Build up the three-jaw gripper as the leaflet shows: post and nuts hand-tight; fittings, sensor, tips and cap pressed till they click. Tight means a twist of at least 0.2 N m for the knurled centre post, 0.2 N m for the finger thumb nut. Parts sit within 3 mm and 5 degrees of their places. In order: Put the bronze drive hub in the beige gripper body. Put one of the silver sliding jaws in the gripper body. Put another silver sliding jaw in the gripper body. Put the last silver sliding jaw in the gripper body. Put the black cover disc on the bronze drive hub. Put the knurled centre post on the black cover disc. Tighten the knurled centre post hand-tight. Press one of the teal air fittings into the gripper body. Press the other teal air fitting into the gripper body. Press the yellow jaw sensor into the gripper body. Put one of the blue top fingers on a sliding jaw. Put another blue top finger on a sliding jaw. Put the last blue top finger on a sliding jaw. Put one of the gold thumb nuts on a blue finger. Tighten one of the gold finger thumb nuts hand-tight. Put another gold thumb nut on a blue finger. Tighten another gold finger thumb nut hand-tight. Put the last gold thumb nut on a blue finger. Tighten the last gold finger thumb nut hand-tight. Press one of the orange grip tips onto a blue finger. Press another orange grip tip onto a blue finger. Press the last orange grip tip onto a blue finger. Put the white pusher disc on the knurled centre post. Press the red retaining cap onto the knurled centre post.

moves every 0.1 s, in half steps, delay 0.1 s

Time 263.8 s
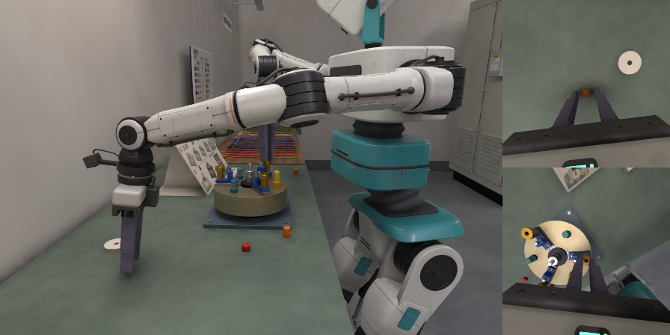C514 R513562499499600499579502561014e511478574 L435591405484599499493500600040e519509393

R498506501500566500500
R500498500500526500500
R500496500
hold
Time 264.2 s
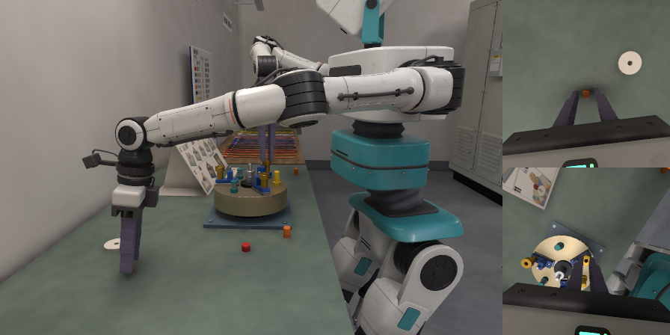C514 R512561499499600499597501525014e512475573 L434591405484599499493500600040e519509393

hold
hold
R500500500500452500500
R500500500500402500500
R499500498500386500500
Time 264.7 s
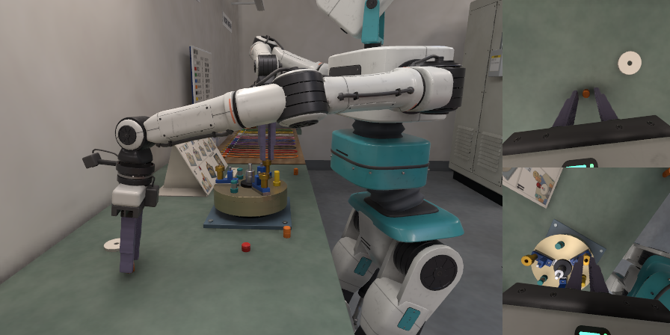C514 R512561499499600499592501538014e512476573 L434591405484599499493500600040e519509393

R500500500500384500500e494518502
R498500501500384500500
R498502501500392500500
R500512500500432500500
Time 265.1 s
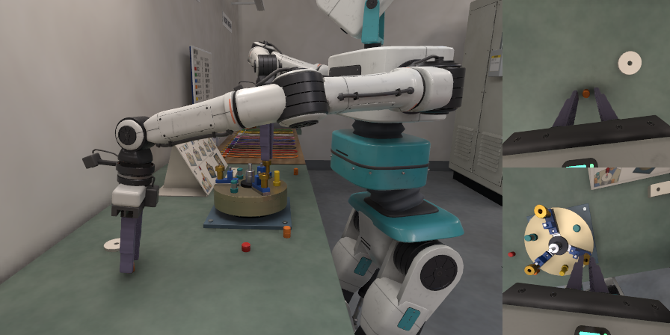C514 R513561500500600499530501595014e511480574 L434591405484599499493500600040e519509393

R502518499500484500500
R502516499500546500500
R502516499500594500500e503484495
R502516499499614498500
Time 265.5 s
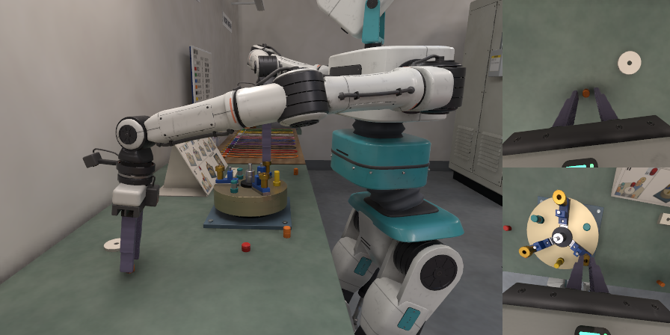C514 R513562500500600499515501599014e510482574 L435591405484599499493500600040e519509393

R502516499499618498500
R500516500499618498500
R500514500500610500500
R502506499500572500500
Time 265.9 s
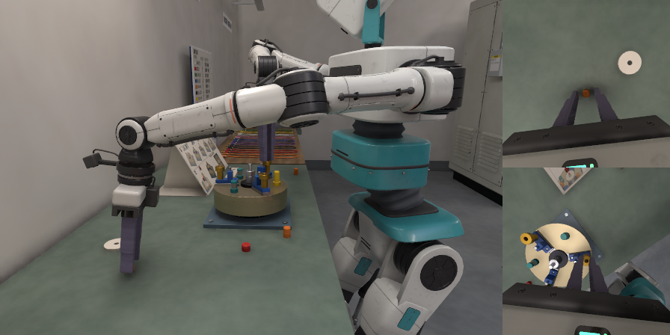C514 R512562499499600499584502554014e511478574 L435591405484599499493500600040e519509393

R502498499
R500496500
hold
R500498500500502500500
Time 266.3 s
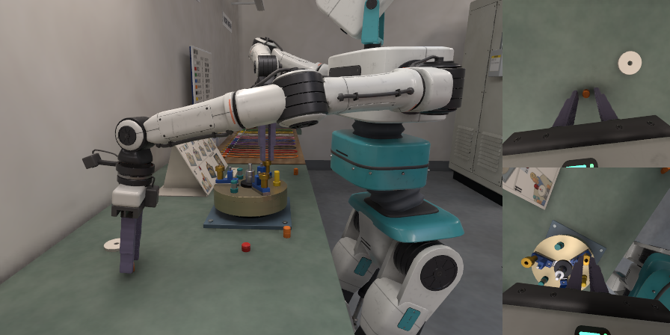C514 R512561499499600499597501526014e512476573 L434591405484599499493500600040e519509393

hold
R500500500500494500520
R500500500500458500500e500502503
R498500501500420500500
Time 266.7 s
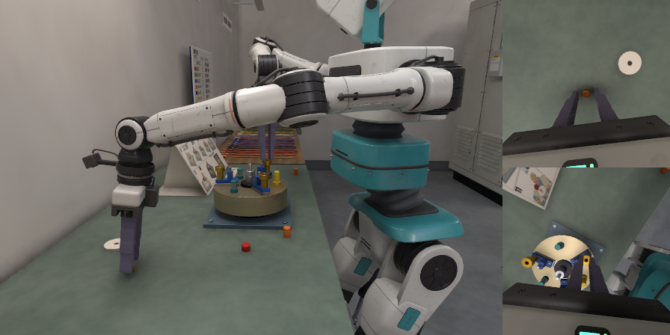C514 R512561499499600499596501527014e512476573 L434591405484599499493500600040e519509393

R498502501500402500500
R500502500500398500500
R500500500500398500500e494516502
R500500500500398500500
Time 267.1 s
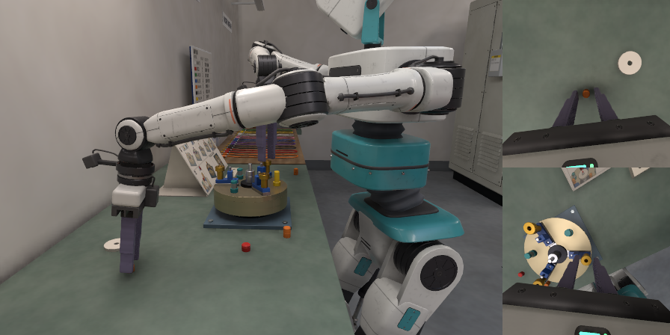C514 R513561500500600499558501581034e511480574 L434591405484599499493500600040e519509393

R500500500500398500500
R500500500500398500500e497512503
R500500500500398500500
R500500500500398500500
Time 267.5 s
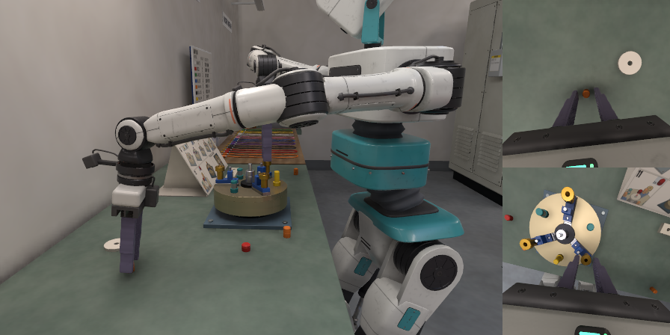C514 R513561501501600499485501599034e510483575 L434591405484599499492500600040e519509393

R500502500500398500500
R500500500500398500500
R500500500500398500500e497510500
R502500499500398500500
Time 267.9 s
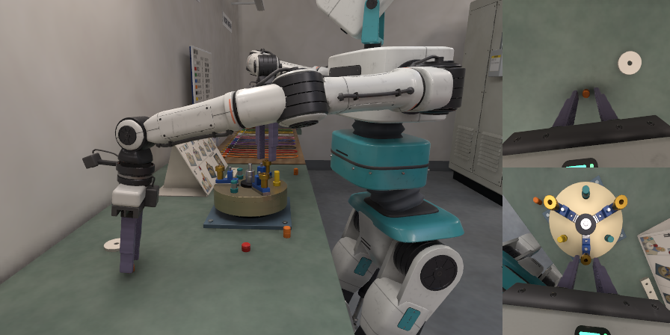C514 R512561501501600500420501561034e509487575 L434591405484599499493500600040e519509393

R500500500500398500500
R500502500500406500500
R499506498500442500500
R500510500
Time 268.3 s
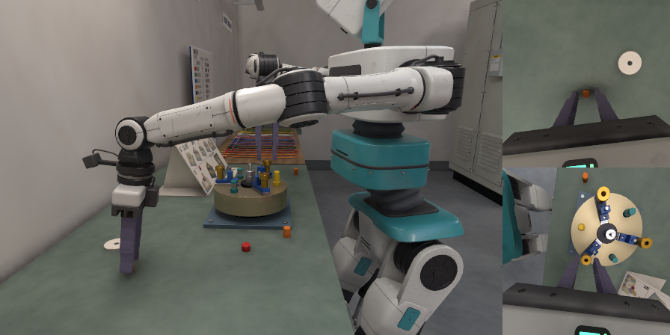C514 R511561501501600501400501490034e508490575 L434591405484599499493500600040e519509393

R500512500
R500512500500500500500
R500510500
R500506500
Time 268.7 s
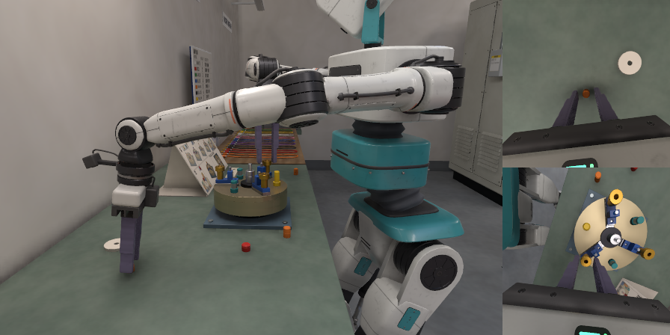C514 R511564501501600501402501481034e507491575 L434591405484599499493500600040e519509393

R500504500
hold
hold
hold
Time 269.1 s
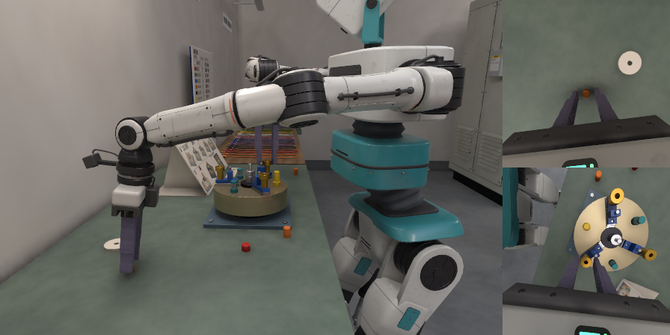C514 R511565501501600501402501481034e507492575 L434591405484599499493500600040e519509393

R500500500500500500466
hold
hold
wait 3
R500500500500516500500e502492499
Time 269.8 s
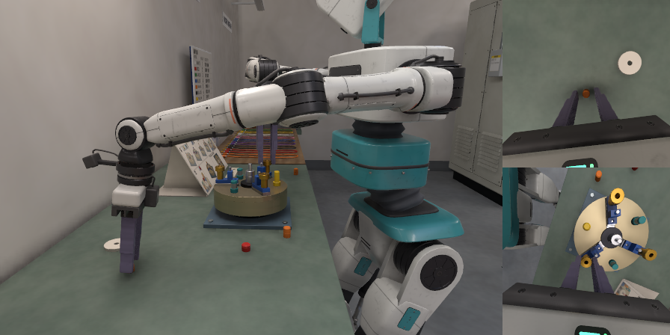C514 R511565501501600501402501481026e507492575 L434591405484599499493500600040e519509393

R500500500500544500500
R498500501500564500500
R498500501500570500500
R500500500500478500500
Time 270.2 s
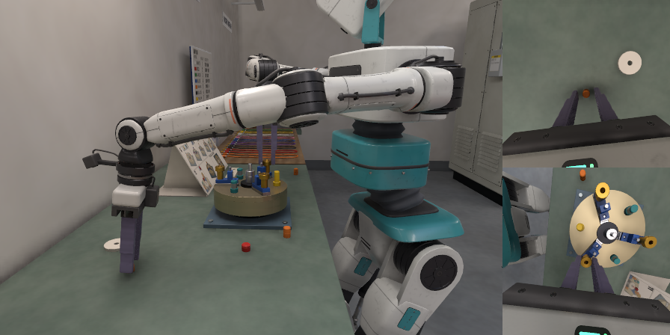C514 R511565501502600501401501514027e508490575 L434591405484599499493500600040e519509393

hold
hold
hold
hold
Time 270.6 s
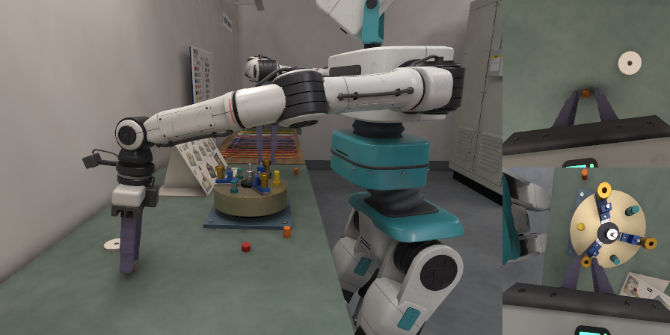C514 R511565501501600501400501499026e507491575 L434591405484599499493500600040e519509393

R502500499500498500514 L500500500500500500460
hold
hold
hold
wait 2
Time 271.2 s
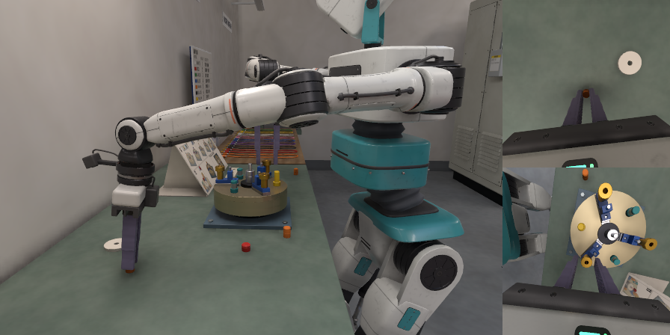C514 R511565501501600501400501498040e507491575 L434591405484599499492500600016e519509393

R500494500 L500496500
R499484498 L501488502500502500500
R497476505 L506480510500508500500
R496474517497496500500 L516474526500516500500
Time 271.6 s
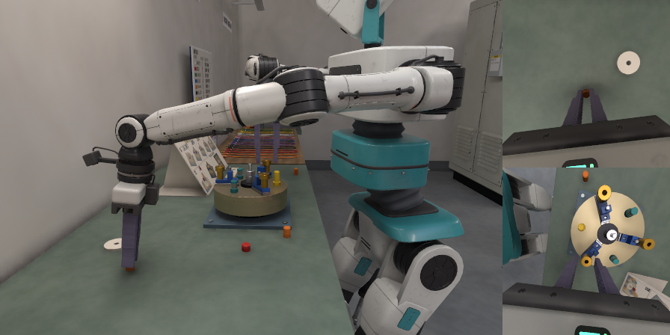C514 R511562501501600501400501498040e508491575 L435589406484599499494500600016e519508393

R495478538497494500500e527492548 L529466546500522500500
R496484569497492500500 L541458567500526500500
R499486595494490500500 L550454581502528499500
R505490611494488500500 L555454587500528497500
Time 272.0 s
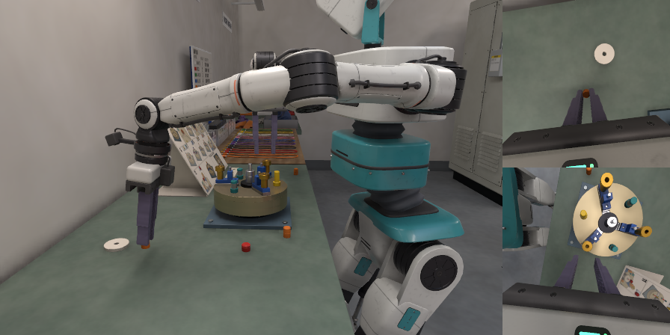C514 R510558512501600498400501493040e514490585 L442581418483598502511500599016e522502387

R513494617497488500500 L555454590500528497500
R521496618497488500500 L552454590502528499500
R531498618496488498500 L552454590502528499500
R537502618496488498500 L553456591502528499500
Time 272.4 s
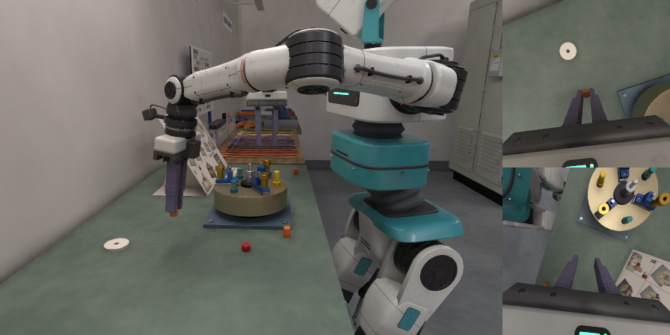C514 R515556540502600493402500483040e545500612 L455570440484599506534500594016e523493387

R544508617497490497500 L553458591502528499500
R553514612497490497500 L555460590499528498500
R559522604499488498500e653548507 L555458593499528498500e491468539
R564530601499488498500e647550488 L552458592502528499500e492468541
